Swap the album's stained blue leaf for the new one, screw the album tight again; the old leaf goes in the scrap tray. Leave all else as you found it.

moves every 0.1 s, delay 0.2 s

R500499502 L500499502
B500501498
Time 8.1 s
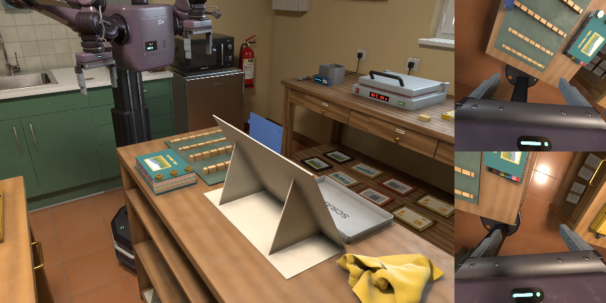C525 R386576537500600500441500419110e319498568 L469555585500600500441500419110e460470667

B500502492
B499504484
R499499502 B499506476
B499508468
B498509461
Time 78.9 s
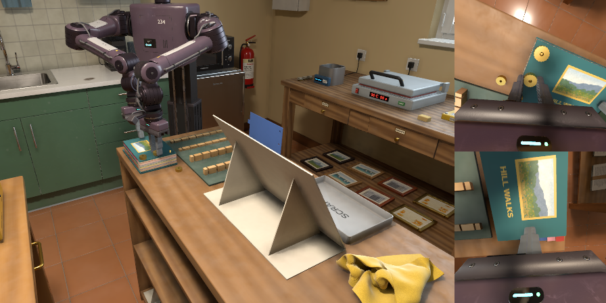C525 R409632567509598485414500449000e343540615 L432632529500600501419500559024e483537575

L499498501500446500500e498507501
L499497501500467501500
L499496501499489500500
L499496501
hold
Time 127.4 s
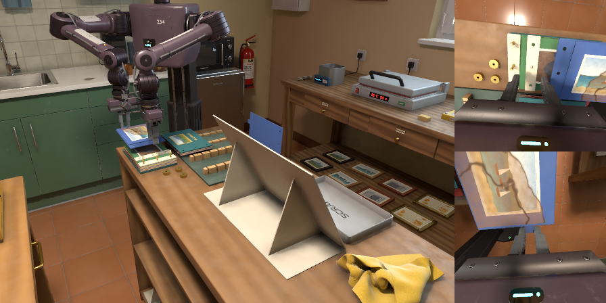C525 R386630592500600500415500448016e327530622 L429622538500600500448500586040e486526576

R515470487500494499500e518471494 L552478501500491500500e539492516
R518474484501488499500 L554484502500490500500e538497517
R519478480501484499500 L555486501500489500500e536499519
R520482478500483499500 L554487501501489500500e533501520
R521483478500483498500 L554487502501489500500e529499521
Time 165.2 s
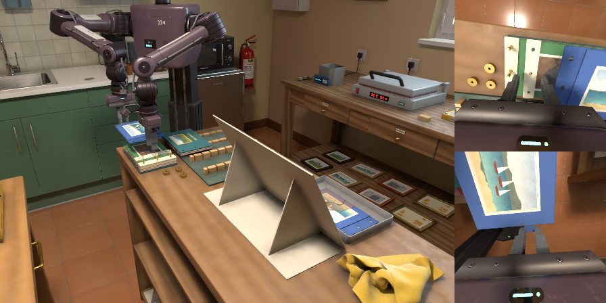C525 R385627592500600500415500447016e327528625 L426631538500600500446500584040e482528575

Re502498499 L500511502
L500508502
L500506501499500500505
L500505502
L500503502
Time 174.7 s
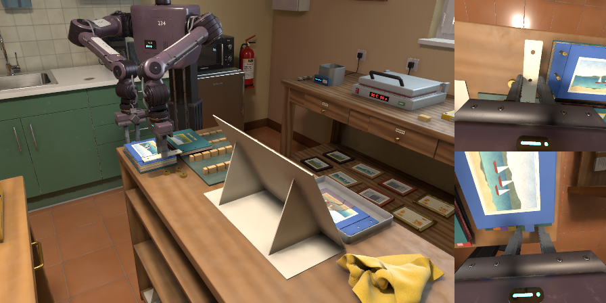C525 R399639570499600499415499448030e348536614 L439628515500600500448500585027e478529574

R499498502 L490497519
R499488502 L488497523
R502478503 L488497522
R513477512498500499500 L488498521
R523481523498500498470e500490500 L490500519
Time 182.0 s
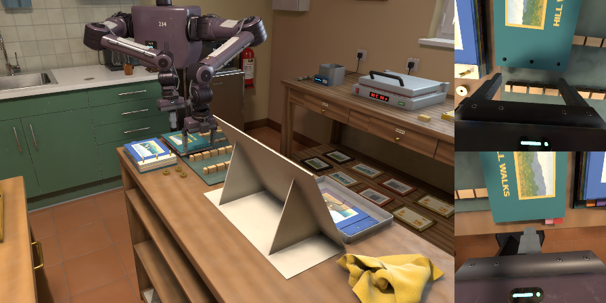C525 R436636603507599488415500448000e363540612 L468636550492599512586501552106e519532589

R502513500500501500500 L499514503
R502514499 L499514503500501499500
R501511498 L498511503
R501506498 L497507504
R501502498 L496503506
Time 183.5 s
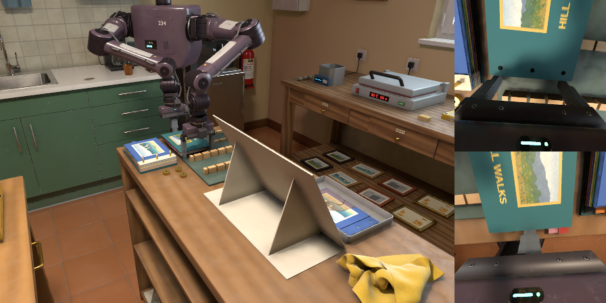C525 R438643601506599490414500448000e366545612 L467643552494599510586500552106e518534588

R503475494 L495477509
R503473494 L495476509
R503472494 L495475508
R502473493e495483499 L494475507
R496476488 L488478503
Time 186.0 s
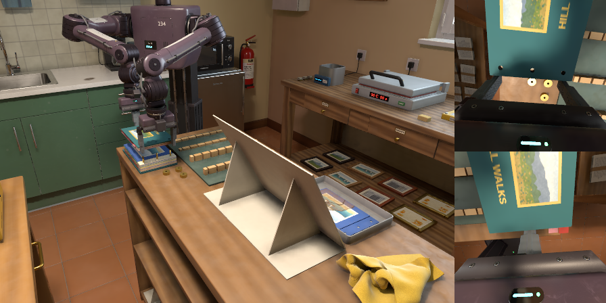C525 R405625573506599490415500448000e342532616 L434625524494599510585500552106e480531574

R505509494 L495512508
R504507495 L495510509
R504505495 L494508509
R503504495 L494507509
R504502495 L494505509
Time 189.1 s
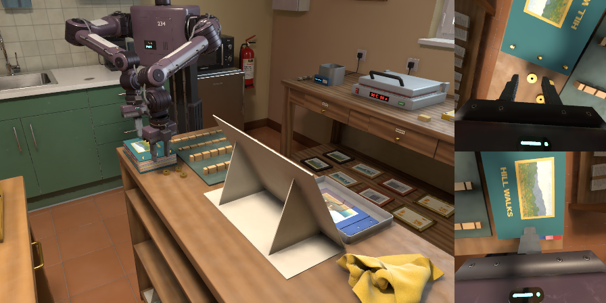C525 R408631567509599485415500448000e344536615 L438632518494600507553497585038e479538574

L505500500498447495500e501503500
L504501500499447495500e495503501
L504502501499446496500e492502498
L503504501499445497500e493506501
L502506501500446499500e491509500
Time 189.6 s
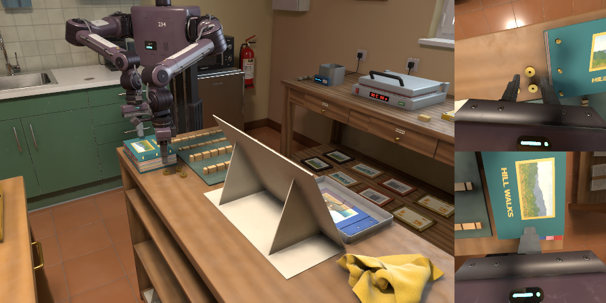C525 R408631567509599485415500448000e344536615 L441633517499600501464499593038e482539574

L501509502500446500500e492509501
L500507501499450500500
L500504502500469500500
L499501503500489500500
hold
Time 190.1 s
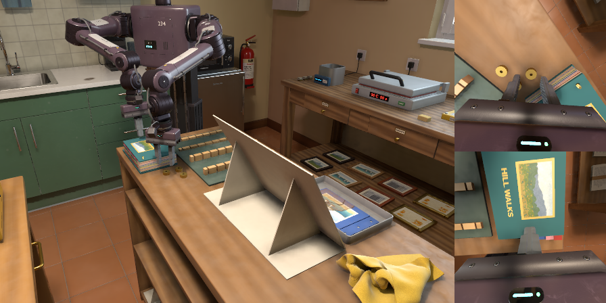C525 R408631567509599485415500448000e344536615 L441637517500600500402500520038e481544575

L500498502
hold
hold
hold
L501498503
hold
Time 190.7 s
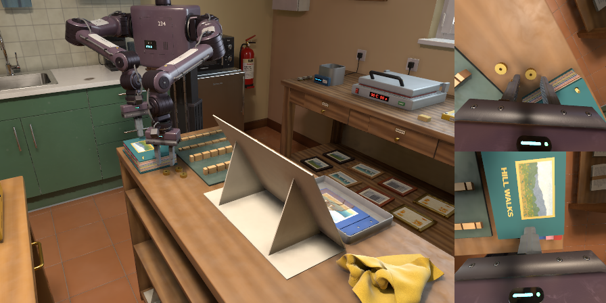C525 R408631567509599485415500448000e344536615 L441637517500600500402500518038e481544575

L500499502
hold
hold
L499508503500495500500
L498516504500490500500
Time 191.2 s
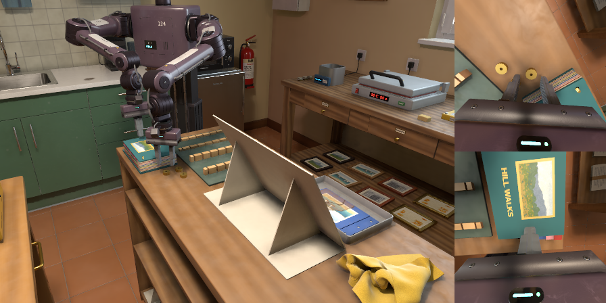C525 R408631567509599485415500448000e344536615 L442637517500600500402500518038e481544575

L498516504500488500500
L499512503500489500500
L500510503500493500500
L500508503499498500482
L499504502
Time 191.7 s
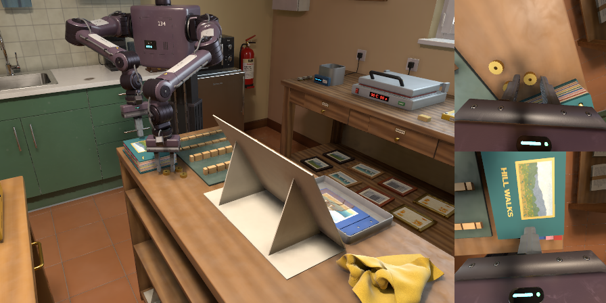C525 R408631567509599485415500448000e344536615 L441644517500600501400500501038e479548575

hold
hold
hold
hold
hold
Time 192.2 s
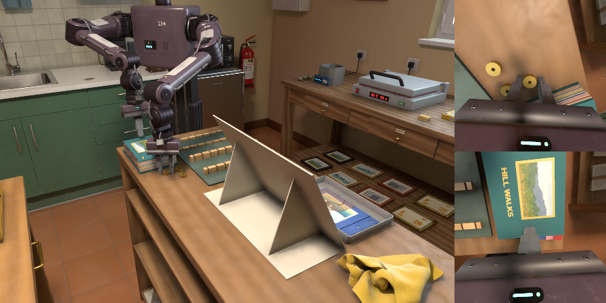C525 R408631567509599485415500448000e344536615 L441646517500600500400500500025e479550575

hold
L500496503500499500500
L500485503500495500500
L499472502500490500500
L493459503500488500500e500478498
L484453506500488500500e494470497
L470460509500488500500e481472497
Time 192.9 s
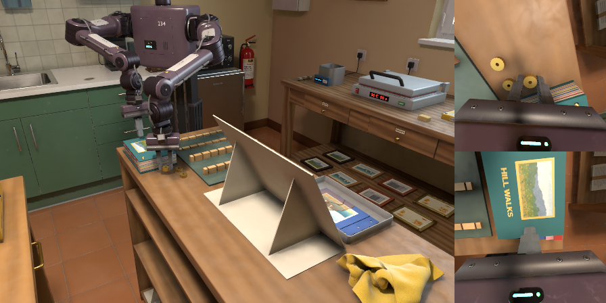C525 R408631567509599485415500448000e344536615 L440638517500600500401500490025e482544575

L458473511501488500500e466481497
L459483510500488500500
L469489508500489500500
L485495505500493500500
L496498503
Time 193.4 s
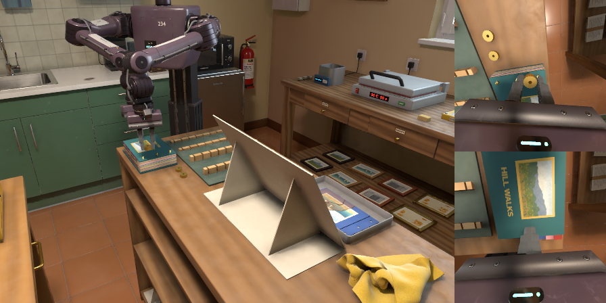C525 R408631567509599485415500448000e344536615 L424622521500600500405500469025e473534574

hold
hold
hold
hold
hold
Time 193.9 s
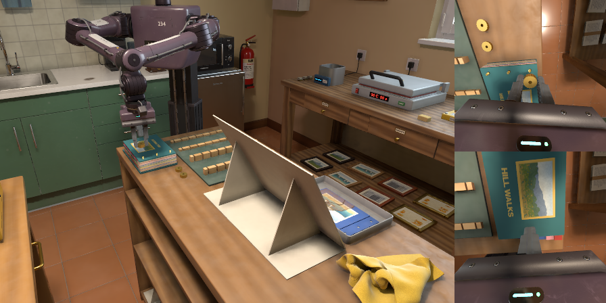C525 R409631567509599485415500448000e345536615 L420621522500600500407500463025e470535574

hold
L500499503
hold
hold
L500512502
L501523502
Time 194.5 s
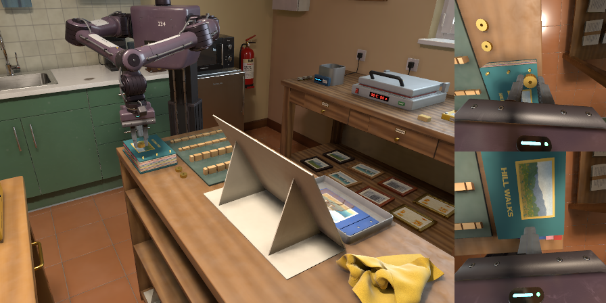C525 R408631567509599485415500448000e344536615 L420621522500600500407500463025e470535574

L501521502
L500515502
L500510503
L500506503500504500500
L500502502500525500500
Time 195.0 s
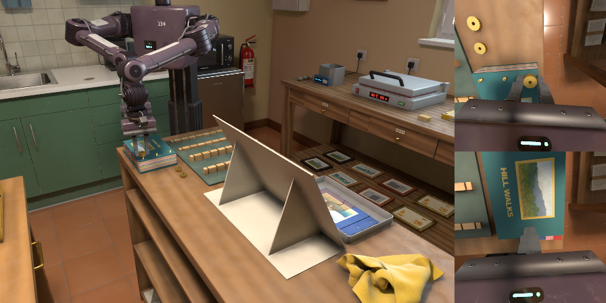C525 R408631566509599485415500448000e344536615 L420630522500600500407500463025e468540574

L499500502500547500500e490492501
L499500502500557500500
L500500502500558500500
L500500502500558500500
L500500502500558500500e491489500
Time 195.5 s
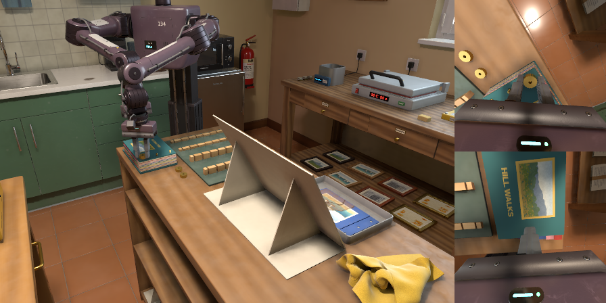C525 R408631567509599485415500448000e345536615 L420632522500600500406500534025e467536574

L500500502499558500500
L500500502499558500500
L500500502500558500500e494503501
L500500502500558499500e494506500
L500500502500558500500e496506500
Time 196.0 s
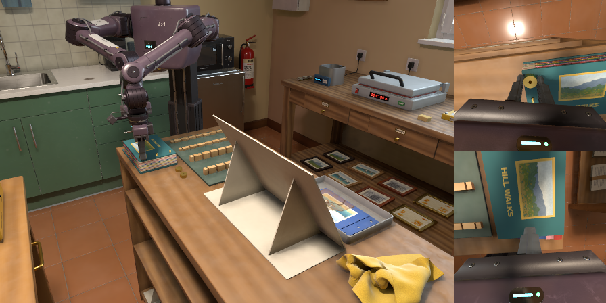C525 R408631567509599485415500448000e345536615 L420632522500600500478500598025e465530575

L500500502500558500500
L500500502500557500500e495503500
L500500502500558500500e496507500
L500500502500558500500
L500500502500558500500e494503501
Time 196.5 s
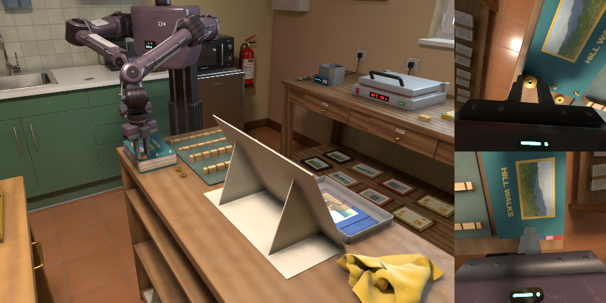C525 R408631567509599485415500448000e344536615 L420632522500600500585500553025e465531575

L500500502500558500500e496507500
L500500502500558500500e496504500
L500500502500558500500e496504500
L500500502500558500500e496504500
L499500502500558500500e495503500
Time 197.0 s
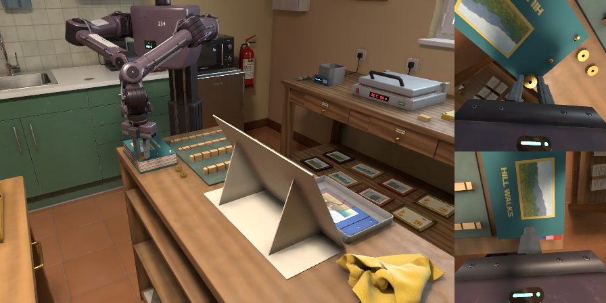C525 R408631567509599485415500448000e344536615 L420632522500600500590500457025e465531575

L499500502500558500500e494504501
L499500502500558500500e494503501
L499500502500558500500e495505501
L499500502500559500500
L499500502500554500500
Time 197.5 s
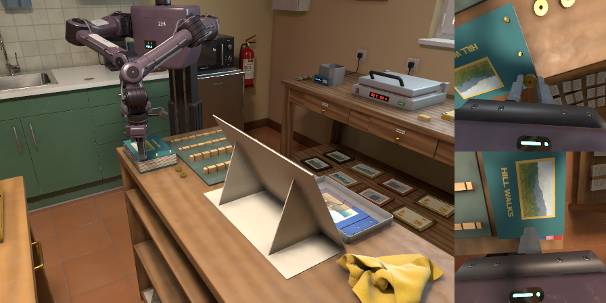C525 R408631567509599485415500448000e345536615 L420632522500600500489500401025e465531575

L500500502500533500500
hold
L500500502500502500500
hold
hold
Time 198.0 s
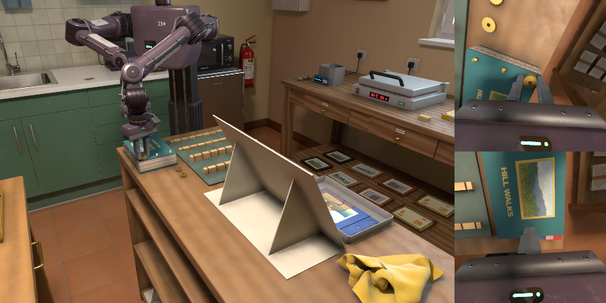C525 R408631567509599485415500448000e344536615 L420633522500600500432500426025e464528575

L500500502500499500514
L500500502500499500509
hold
hold
L500499501500495500500
L499498502500475500500
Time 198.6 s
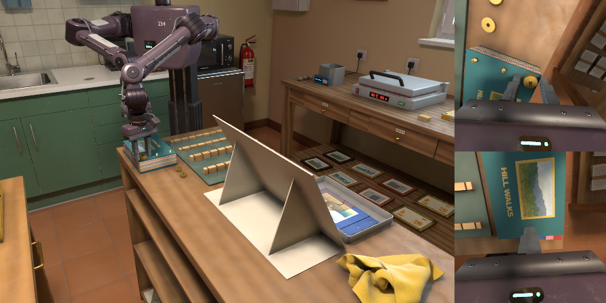C525 R408631567509599485415500448000e344536615 L420633522500600500432500427039e464528575

L500498502500453500500
L501499502500444500500
L500500502500442500500
L500500502500441500500
L500499502500442500500
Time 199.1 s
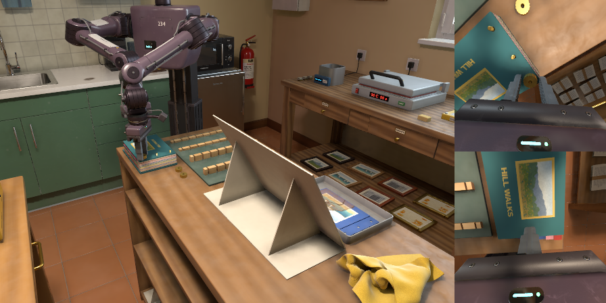C525 R408631567509599485415500448000e344536615 L420633522500600500496500400034e466532575

L500498502500442499500
L500499502500442499500
L500500503500442500500e496509501
L501499503500442500500
L500498502499442500500e496503500
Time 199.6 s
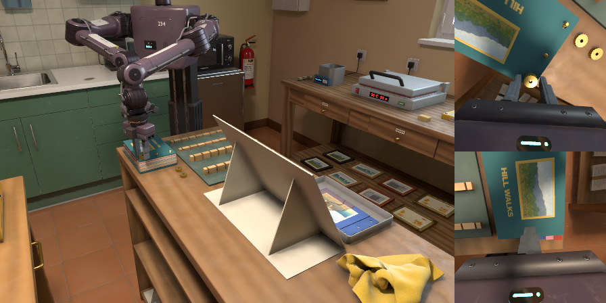C525 R408631567509599485415500448000e344536615 L420633522500600500593500464034e467540574

L500499502500442500500e494500501
L500499502500443500500e493498501
L499499503500442499500
L499499503500442499500e492503502
L500500503500442500500e495499502
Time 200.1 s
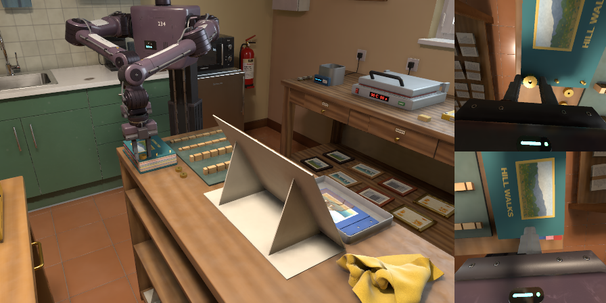C525 R408631567509599485415500448000e344536615 L420633522500600500573500568034e467540574

L500498501499442500500
L501498502500442500500e495504501
L501500503500442500500e494502500
L500499502500442500500e493500500
L500499502500442500500e493499501
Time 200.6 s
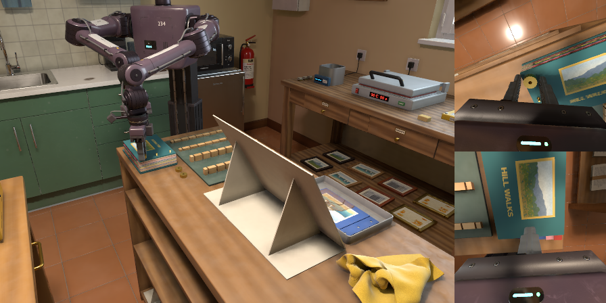C525 R408631567509599485415500448000e344536615 L420633522500600500470500595034e468540574

L500498502500442500500
L499499503500442500500e494504501
L501500503500442500487
L500498502500442500500
L501499502500450500500e493507500
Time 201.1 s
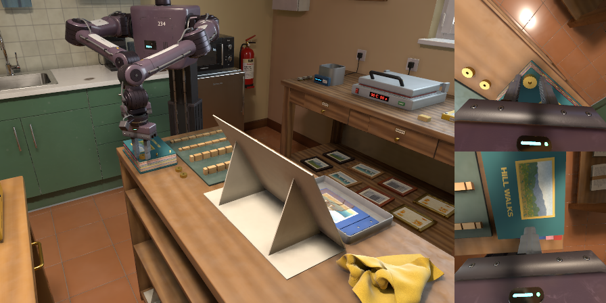C525 R408631567509599485415500448000e344536615 L420633522500600500401500515034e468541574

L500500503500492500500
L499499503500536500500e492491500
L500499502500555500500
L500499502500558500500e490487500
L500499502500558500500
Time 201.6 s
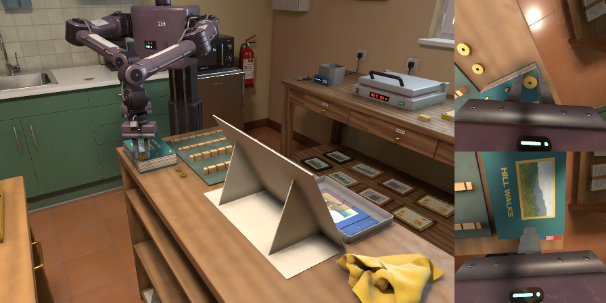C525 R408631567509599485415500448000e345536615 L420633522500600500401500512025e468541574

L500499502500558500500
L500499502499558500500
L500499502499558500500
L500499502500558500500
L500499502500558499500e491500501
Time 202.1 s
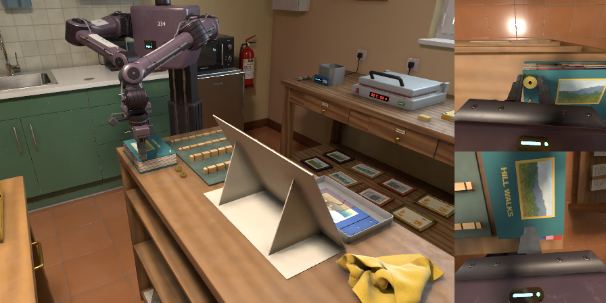C525 R408631567509599485415500448000e344536615 L420633522500600500468500595025e466534575

L500499502500557500500e495505500
L500499502500557500500e496505500
L500499502500558500500e495502499
L500499502500558500500e495503500
L500499502500558500500e495503500
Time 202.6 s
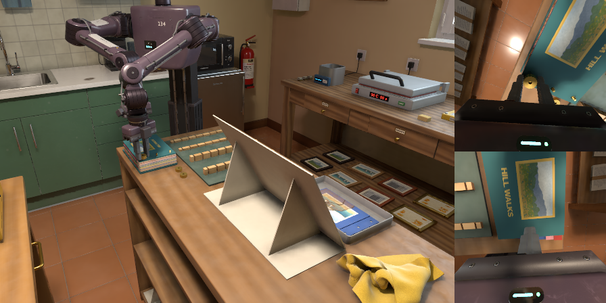C525 R408631567509599485415500448000e344536615 L420633522500600500571500571025e465532575

L500499502500559500500e494502501
L500499502500558500500e495502500
L500499502500558500500e496505500
L500499502500558500500e496505500
L500499502500558500500e494501501
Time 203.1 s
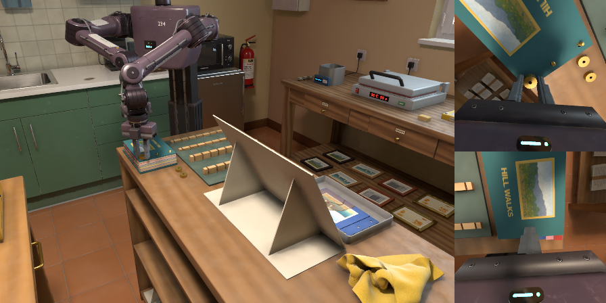C525 R408631567509599485415500448000e344536615 L420633522500600500590500456025e465532575

L500499502500558500500e494501501
L500499502500558500500e495504501
L499499502500558500500e495503500
L499499502500558500514e493501501
L499499502500558500508
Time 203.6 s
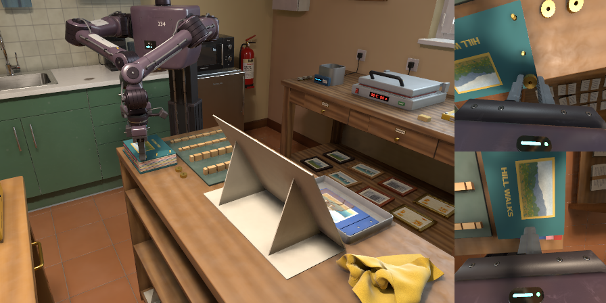C525 R408631567509599485415500448000e344536615 L420633522500600500500500400025e465531575

L499499502500550500500
L499499502500509500500
L500499502500464500500e500518500
L501499502500445500500
L502499502500442500500
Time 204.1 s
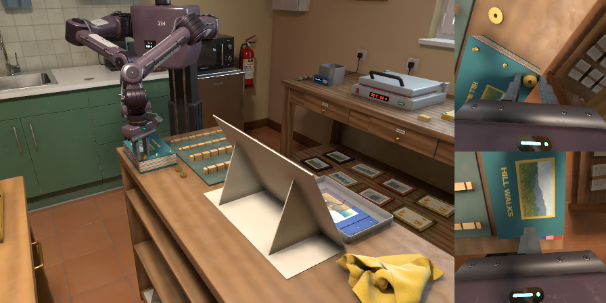C525 R408631567509599485415500448000e345536615 L420633522500600500464499407033e465531575

L501499502500442500500
L500499503500442500500
L500499502500442500500
L500499502500441500500
L500500503500442500500
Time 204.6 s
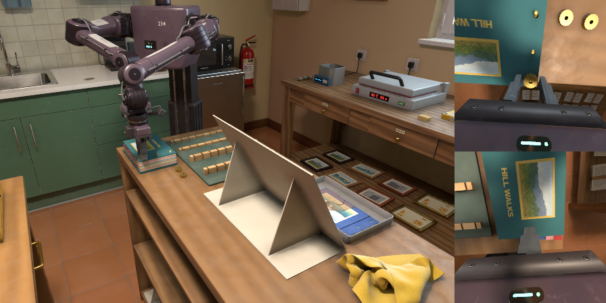C525 R408631567509599485415500448000e344536615 L420633522500600500559500419033e467537574

L501499502500442499500e492503502
L500499502500442500500e492497500
L499498502500442500500
L500499503500442500500e494503500
L500499503500442500500e494499500
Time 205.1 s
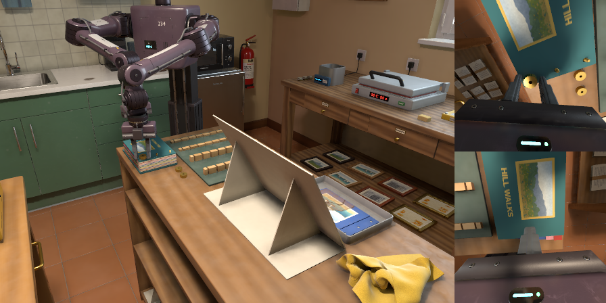C525 R408631567509599485415500448000e344536615 L420633522500600500595500530033e468541574

L500498502500442500500e494500501
L500499502500442500500e494502501
L500499502500442499500e492503502
L500499502500442499500e492502502
L500499502500442500500e494501501
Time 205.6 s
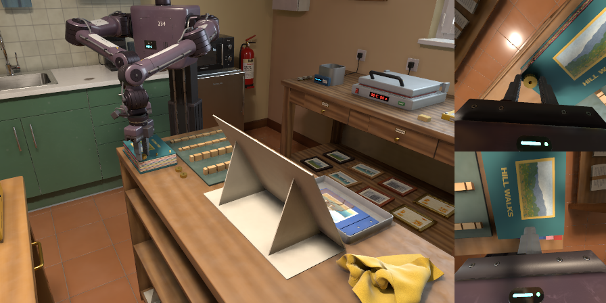C525 R408631567509599485415500448000e344536615 L420633522500600500514500599033e468540574

L500499503500442500500
L500499503500442500500e495502502
L501499502500442500500e494498501
L500498502499442500500e495500500
L500499503500442500487e495504500
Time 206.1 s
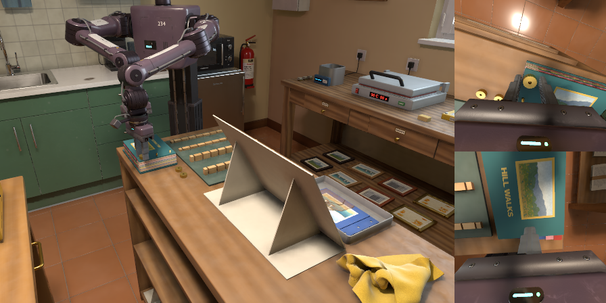C525 R408631567509599485415500448000e345536615 L420633522500600500417500556033e468540574

L500500502500442500500
L500499502500446500500
L500499503500467500500
L501499503500489500500
hold
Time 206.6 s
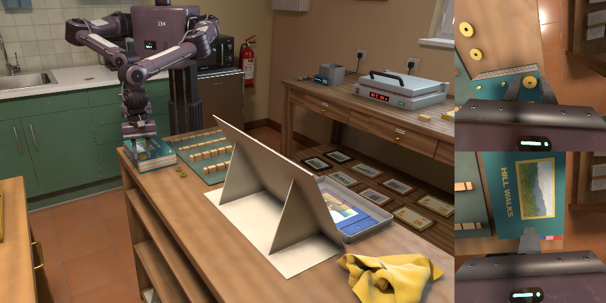C525 R408631567509599485415500448000e344536615 L420633522500600500406500467027e468543575

hold
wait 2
L500499503500525500500
L500499503500550500500e491491499
L500499503500558500500
L500499503500559500500
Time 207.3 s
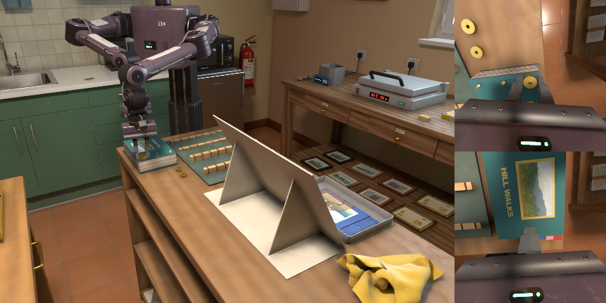C525 R408631567509599485415500448000e344536615 L420633522500600500402500478025e468543575

L500499502500558500500
L500499502500558500500e490490501
L500499502500558500500
L500499502500558500500
L500499502500558500500
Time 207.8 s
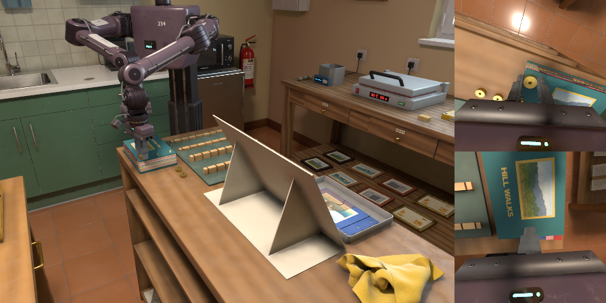C525 R408631567509599485415500448000e344536615 L420633522500600500447500585025e466535574

L500499502500558500500
L500499502500558500500e493498500
L500499502499557500500e496504501
L500499502499557500500e496503501
L500499502500558500500e495504500
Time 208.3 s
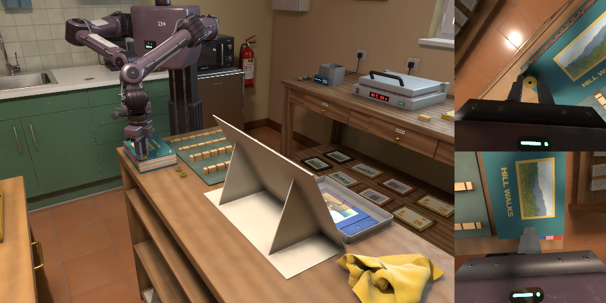C525 R408631567509599485415500448000e344536615 L420633522500600500544500590025e465531575

L500499502500558500500e496506500
L500499502500558500500e496505500
L500499502500558500500e495502500
L500499501500558500500e494502500
L500499502500559500500e494502501
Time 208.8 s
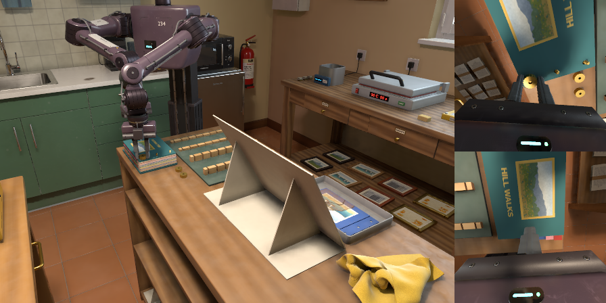C525 R408631567509599485415500448000e344536615 L420633522500600500599500489025e465531575

L500499502500558500500e495504501
L500499502500558500500e496504500
L500499502500558500500e496504500
L499499502500558500500e494503501
L499499502500559500515e494503501
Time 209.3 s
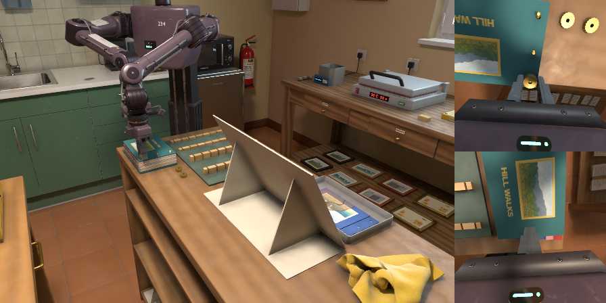C525 R408630566509599485415500448000e345536615 L420633522500600500533500406025e465531575

L499499502500558500508
L499499502500550500500
L499499502500509500500
L500499502500464500500
L501500502500445500500
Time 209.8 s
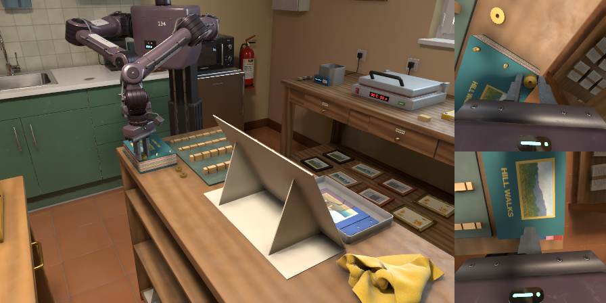C525 R408631567509599485415500448000e344536615 L420633522500600500442500419036e464529575

L501500502500442500500
L501499502500442500500
L500499502500442500500
L500499502500442500500
L500499503500442500500
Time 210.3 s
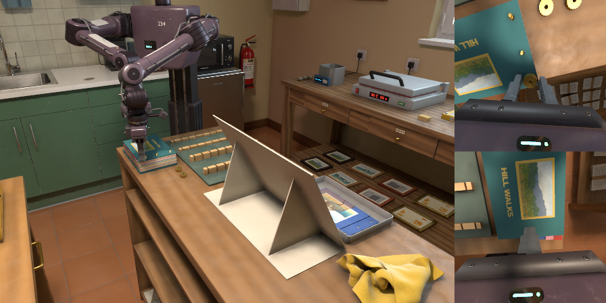C525 R408631567509599485415500448000e344536615 L420633522500600500540500408033e467537574

L501499503500442500500
L501499502500442500500e494505500
L500499502500442500500e493499501
L499498502500442499500
L499499503500442499500e492504502
